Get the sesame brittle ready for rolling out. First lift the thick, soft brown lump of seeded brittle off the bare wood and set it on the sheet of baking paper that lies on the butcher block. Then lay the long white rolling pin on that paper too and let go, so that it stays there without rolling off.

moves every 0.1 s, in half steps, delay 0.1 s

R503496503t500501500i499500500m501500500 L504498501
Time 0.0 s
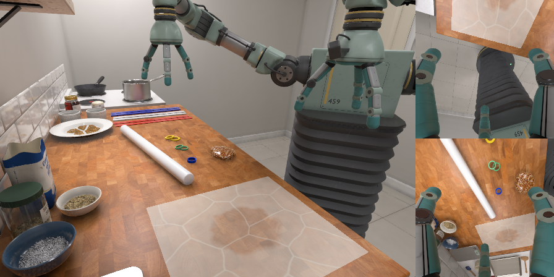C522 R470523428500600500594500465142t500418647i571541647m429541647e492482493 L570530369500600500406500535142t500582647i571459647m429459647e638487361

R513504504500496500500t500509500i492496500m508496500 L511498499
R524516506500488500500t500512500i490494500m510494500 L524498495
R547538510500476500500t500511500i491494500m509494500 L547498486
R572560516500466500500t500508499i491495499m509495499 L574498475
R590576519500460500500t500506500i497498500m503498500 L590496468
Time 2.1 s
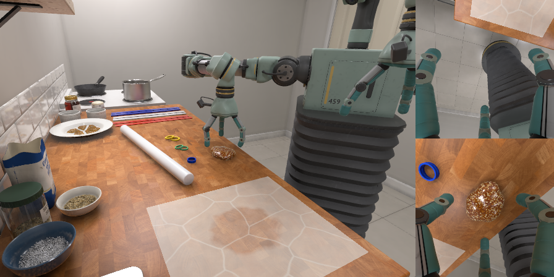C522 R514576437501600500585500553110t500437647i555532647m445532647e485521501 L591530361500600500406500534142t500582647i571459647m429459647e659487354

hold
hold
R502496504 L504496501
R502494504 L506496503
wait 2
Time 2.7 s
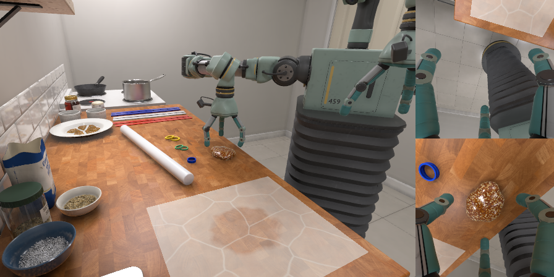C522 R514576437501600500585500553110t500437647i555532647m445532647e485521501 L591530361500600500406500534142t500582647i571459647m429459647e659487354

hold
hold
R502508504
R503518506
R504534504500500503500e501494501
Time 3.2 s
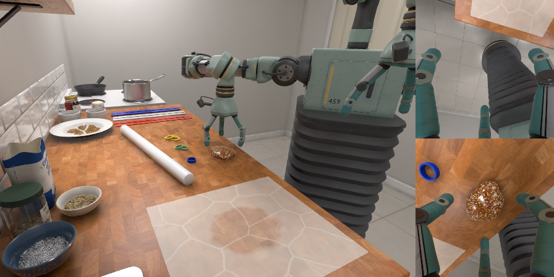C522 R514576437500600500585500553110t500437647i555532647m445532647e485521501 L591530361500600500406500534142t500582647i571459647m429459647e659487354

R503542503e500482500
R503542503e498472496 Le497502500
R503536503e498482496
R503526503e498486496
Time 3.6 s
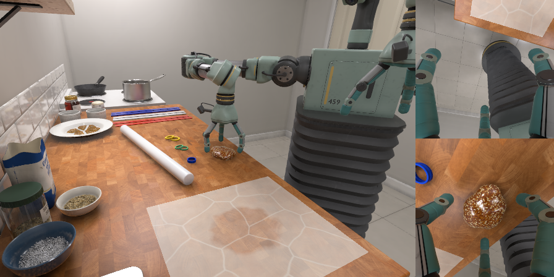C522 R514581437499600500585500553110t500437647i555532647m445532647e485521500 L591530361500600500406500534142t500582647i571459647m429459647e659487354

R503516503e498488496
R503508503e498492496
Re500496497
hold
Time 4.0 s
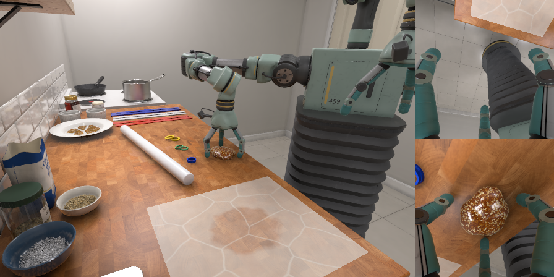C522 R514586437499600500585500553110t500437647i555532647m445532647e485519500 L591530361500600500406500534142t500582647i571459647m429459647e659487354

hold
Rt500514500i491495500m509495500
Rt500529500i480488500m520488500
Rt500525501i482490501
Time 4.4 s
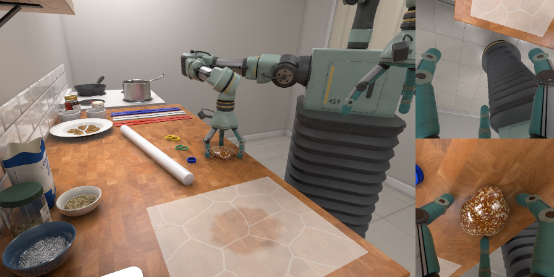C522 R514586437499600500585500553106t500440647i553531647m447531647e485519500 L591530361500600500406500534142t500582647i571459647m429459647e659487354

Rt500521500i485491501m516491500
Rt500520499i486492500m515491500
Ri485491499m515491499
Ri485491498
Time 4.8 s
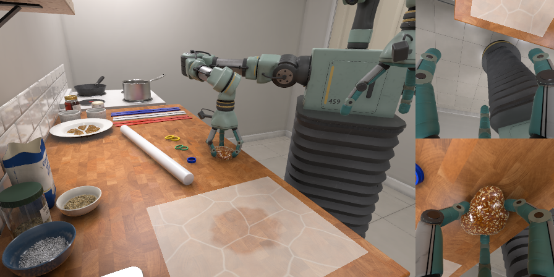C522 R514586437499600500585501553061t500467648i536521648m464521648e485519500 L591530361500600500406500534142t500582647i571459647m429459647e659487354

Ri487492498
hold
hold
hold
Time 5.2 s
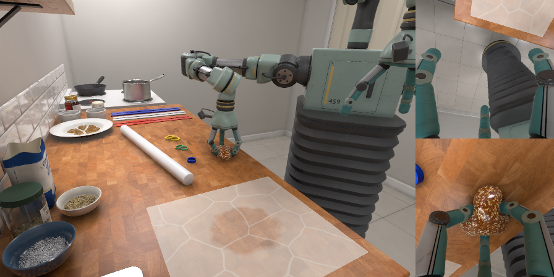C522 R514586437499600500585501553045t500475648i528516648m470517648e485519500 L591530361500600500406500534142t500582647i571459647m429459647e659487354

hold
R500486503m506497499
R501470501
R501448496
R501432490
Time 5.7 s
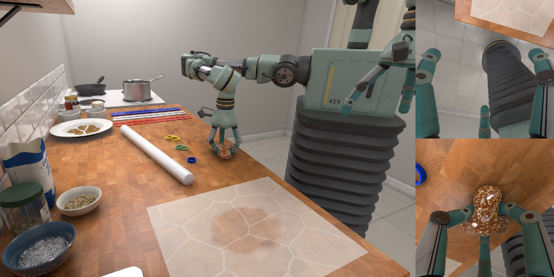C522 R514584437499600500585501553041t500476648i525514648m473516648e485519500 L591530361500600500406500534142t500582647i571459647m429459647e659487354

R502434486
R502446483
R502468489
hold
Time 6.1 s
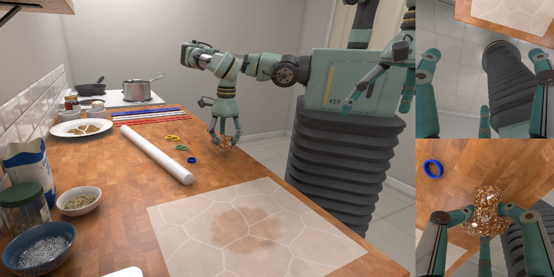C522 R514575434499600500585501553040t500476648i525514648m473516648e485510498 L591530361500600500406500534142t500582647i571459647m429459647e659487354

hold
R501496501
hold
hold
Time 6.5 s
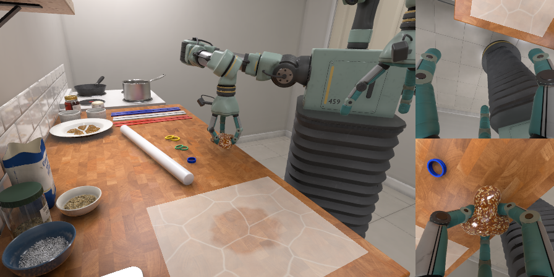C522 R514574434499600500585500553039t500476648i524514648m473516648e485508497 L591530361500600500406500534142t500582647i571459647m429459647e659487354

R503490503496500502500
R502484504492500500500
R502476504482500500500
R503472506476498500500e505672524
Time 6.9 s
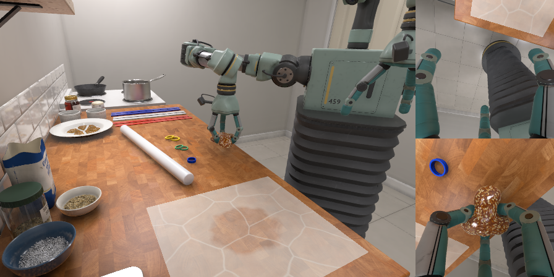C522 R514573433499600497585502553039t500477647i524513648m474516648e485509498 L591530361500600500406500534142t500582647i571459647m429459647e659487354

R504474504474498499500e511662518
R502480504482500500500i496498499e512600508
R501488490489500501500e504522498
R501494474496500502500e492472488
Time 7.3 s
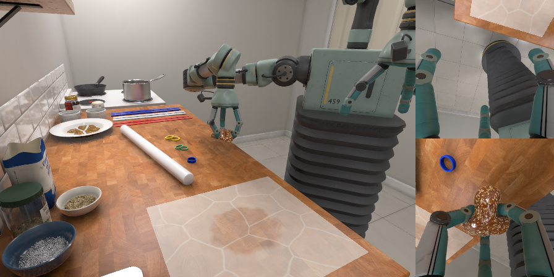C522 R514569433500599484584508553038t500477647i524513648m474516648e486534502 L591529361500600500406500534142t500582647i571459647m429459647e659487354

R503496467e489470471
R501496466501500501500e487492461
R503498467e491508454
R501498469e492510455
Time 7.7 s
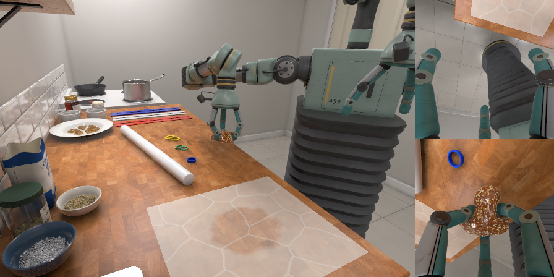C522 R514569428499599484584509553038t500477647i524513648m474516648e485532498 L591530361500600500406500534142t500582647i571459647m429459647e659487354

R501496469e495514452 L503496503
R503496470501498499500e496522451
R504496469
R502498448503498500500
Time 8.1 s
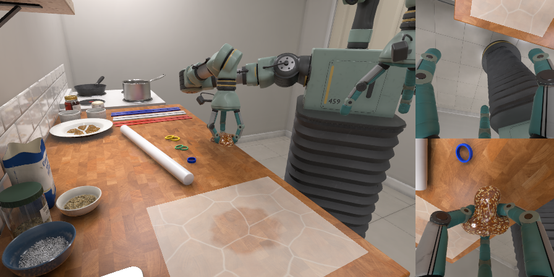C522 R514569423500599484584509554038t500477647i523513648m474516648e484534491 L591530361500600500406500535142t500582647i571459647m429459647e659487354

R503498416504498501500
R501498385507496501500e500518360
R501498364507494501500e505494351
R501498356509494502500e509472355
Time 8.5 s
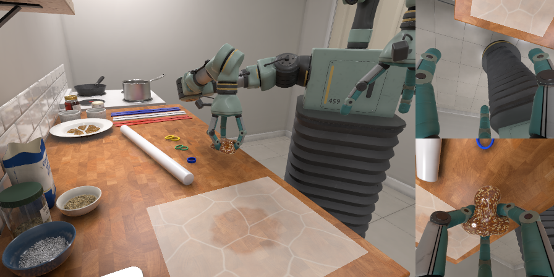C522 R514569409500599487583507555038t500477647i523513648m474516648e483539476 L591529361500600500406500534142t500582647i571459647m429459647e659487354

R501498353509494502500e517456359
R499498354509494502500e527452360
R499498354510494501500e535454365
R499498354509494502500
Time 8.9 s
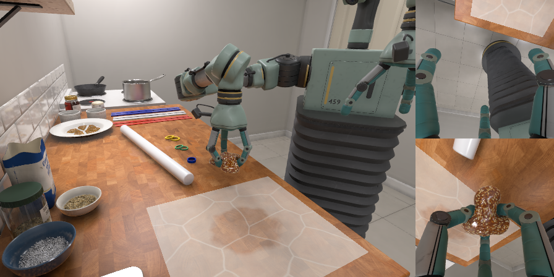C522 R513570384500600494581504558038t500477647i523513648m474516648e485533452 L591530361500600500406500534142t500582647i571459647m429459647e659487354

R502500354507496501500
R501502356504496501500e567468369
R500510360504496501500
R501524374
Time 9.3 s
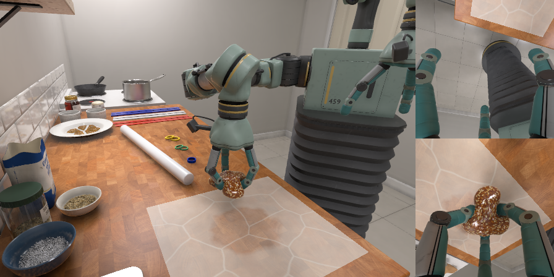C522 R513571360500600499579501561038t500477647i523513648m474516648e494527430 L591530361500600500406500535142t500582647i571459647m429459647e659487354

R503542398
R502558429
R501564460
R502560483
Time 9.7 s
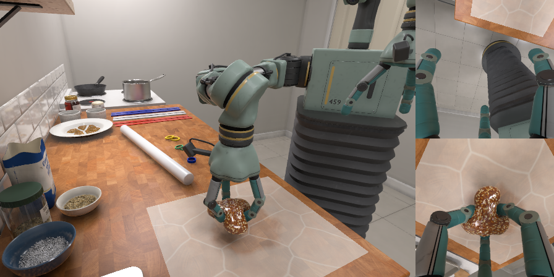C522 R513578343500600500579500562038t500477647i523513648m474516648e505526414 L592530361500600500406500534142t500582647i571459647m429459647e659487354

R503546497500500500500
R504528501
hold
hold
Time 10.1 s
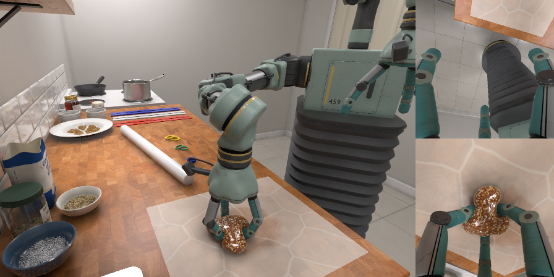C522 R512585342500600501579500562037t500477647i523513648m474516648e508531413 L591529361500600500406500535142t500582647i571459647m429459647e659487354

R503498503
R503498503
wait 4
R504498501
hold
hold
Rt500482500i512508500m486508500
Rt500479501i515509501m483509501
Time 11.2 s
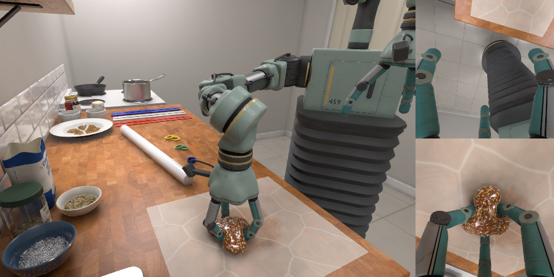C522 R513586342500600500579500562037t500477647i523513648m474515648e508531412 L591529361500600500406500534142t500582647i571459647m429459647e659487354

Rt500478500i516509501m483509500
Rt500482499i516509500m484509499
Ri514508498m488507498
hold
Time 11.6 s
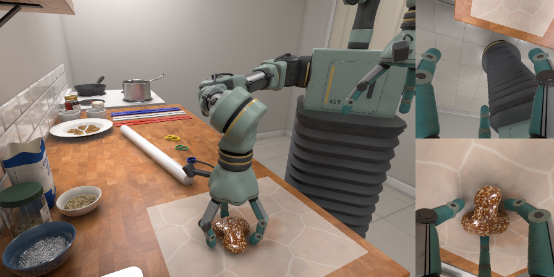C522 R513586342500600500579500562075t500455648i538522649m458524648e508531412 L591529361500600500406500534142t500582647i571459647m429459647e659487354

hold
hold
hold
R502476504t500496500m502499500
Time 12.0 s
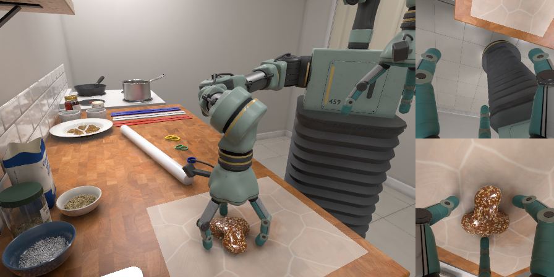C522 R513586342500600500579500562098t500446647i550529647m448530647e508531412 L591529361500600500406500534142t500582647i571459647m429459647e659487354

R500450508
R495412514
R489386525
R474380547
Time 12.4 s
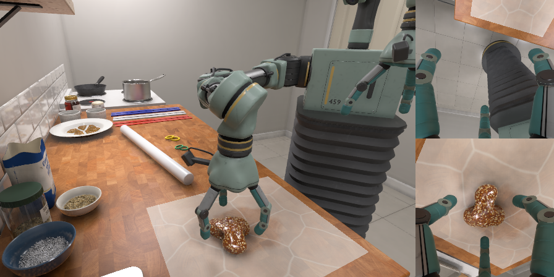C522 R512578343500600500579500562100t500442647i550529647m449529647e507528413 L591530361500600500406500534142t500582647i571459647m429459647e659487354

R461392570
R444426595
R434456610
R427480620
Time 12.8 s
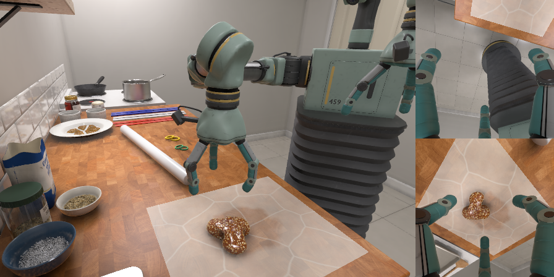C522 R505562354499600500579501562100t500442647i550529646m450529647e500517421 L592529361500600500406500534142t500582647i571459647m429459647e659487354

R426492624e440510608
R426496624e447512616
R426498624
R427496623
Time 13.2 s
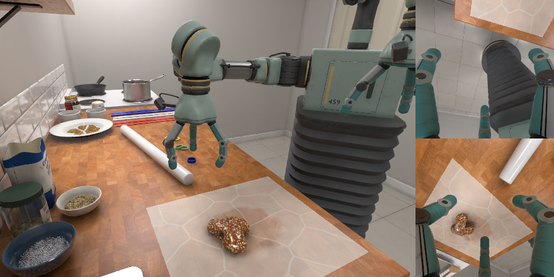C522 R492561374500600500579500562100t500442647i550529646m450529647e489517441 L591530361500600500406500534142t500582647i571459647m429459647e659487354

R427498623
R426498624
R424496623
R424496623
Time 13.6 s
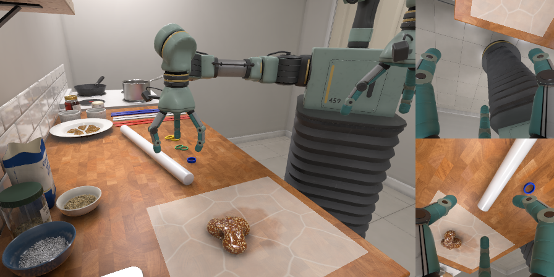C522 R479561394500600500579500562100t500442647i550529646m450529647e483517461 L591530361500600500406500535142t500582647i571459647m429459647e660487354

R426496621
R427498623500500500500
R427498623
R426506621
